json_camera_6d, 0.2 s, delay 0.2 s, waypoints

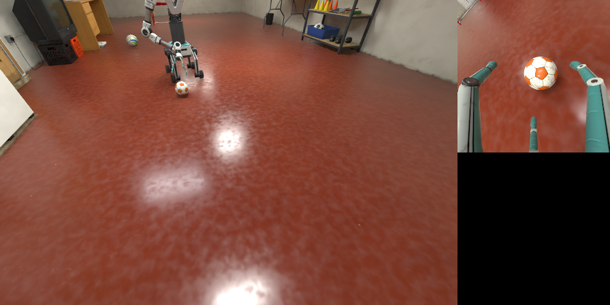R -539 -910 2138, 14 99 -6, -50 12 86, 175, tips 0 -96 200, 83 48 200, -83 48 200. Base. Camera 962, -1 -75 -67
{"arm": {"position": [-0.539, -0.910, 2.138], "rotation": [-0.856, 0.093, -0.508, -0.497, 0.121, 0.860], "gripper": 0.175, "thumb": [0.000, -0.096, 0.200], "index": [0.083, 0.048, 0.200], "middle": [-0.083, 0.048, 0.200]}, "base": [0.000, 0.000, 0.000]}

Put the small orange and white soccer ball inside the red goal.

{"arm": {"position": [-0.558, -0.868, 2.142], "rotation": [-0.929, 0.232, -0.287, -0.289, 0.026, 0.957], "gripper": 0.175, "thumb": [0.000, -0.096, 0.200], "index": [0.083, 0.048, 0.200], "middle": [-0.083, 0.048, 0.200]}, "base": [0.000, 0.000, 0.000]}
